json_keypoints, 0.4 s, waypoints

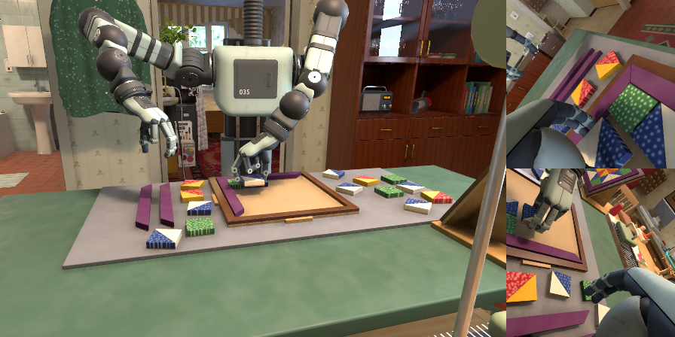R 513 -275 136, 0 1 -100, 63 77 1, 59, tips 13 3 104, 20 75 105, 5 75 105, -9 34 55. L 472 -61 51, 0 0 -100, -12 99 0, 45, tips 13 -10 105, 21 -67 105, 6 -67 105, -8 -36 46. Base. Camera 1229 -171 297, -95 14 -28, 14 99 1
{"right": {"points": [512.5, -275.6, 255.9, 487.8, -305.5, 135.6, 537.9, -244.3, 136.2], "thumb": [12.6, 3.2, 104.4], "index": [19.7, 74.6, 105.4], "middle": [5.4, 75.3, 105.4], "ring": [-8.6, 33.7, 55.2]}, "left": {"points": [472.6, -60.3, 171.2, 468.3, -28.6, 51.1, 476.1, -93.1, 51.4], "thumb": [12.9, -9.6, 104.8], "index": [20.5, -66.9, 105.2], "middle": [5.5, -67.3, 104.9], "ring": [-8.2, -36.0, 46.5]}, "base": [0.0, 0.0, 0.000]}

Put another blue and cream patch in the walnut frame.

{"right": {"points": [511.8, -273.0, 255.9, 486.9, -303.3, 135.7, 537.4, -242.1, 136.0], "thumb": [12.6, 3.3, 104.5], "index": [20.4, 75.4, 105.5], "middle": [5.4, 75.1, 105.4], "ring": [-8.8, 34.0, 55.0]}, "left": {"points": [472.9, -58.4, 171.3, 469.4, -33.7, 51.3, 475.7, -83.9, 51.4], "thumb": [15.9, -28.6, 101.8], "index": [18.5, -56.9, 104.2], "middle": [5.2, -58.5, 102.9], "ring": [-8.1, -35.5, 46.8]}, "base": [0.0, -0.1, 0.000]}
